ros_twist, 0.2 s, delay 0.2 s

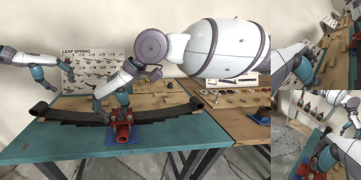R 541 52 124, 1 0 -100, 2 100 0, 24, tips 22 35 153, 34 80 154, 9 80 155. L 718 298 169, 17 -20 -97, -63 73 -26, 57, tips 21 -19 153, 30 -97 155, 6 -96 155. Base. Head -4 31. Camera 271 -6 389, 85 -6 -52, -7 -100 0

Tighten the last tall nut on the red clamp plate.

right_twist: {linear: {x: 0.000, y: -0.001, z: -0.007}, angular: {x: -0.02, y: 0.00, z: 1.89}}
right_gripper: {position: 0.024}
right_thumb: {thumb_x: 0.000, thumb_y: 0.000, thumb_z: 0.000}
right_index: {index_x: 0.000, index_y: 0.000, index_z: 0.000}
right_middle: {middle_x: 0.000, middle_y: 0.000, middle_z: 0.000}
left_twist: {linear: {x: 0.000, y: 0.000, z: 0.000}, angular: {x: 0.00, y: 0.00, z: 0.00}}
left_gripper: {position: 0.057}
left_thumb: {thumb_x: 0.000, thumb_y: 0.000, thumb_z: 0.000}
left_index: {index_x: 0.000, index_y: 0.000, index_z: 0.000}
left_middle: {middle_x: 0.000, middle_y: 0.000, middle_z: 0.000}
cmd_vel: {linear: {x: 0.000, y: 0.000}, angular: {z: 0.00}}
head: {pan: 0.00, tilt: 0.00}
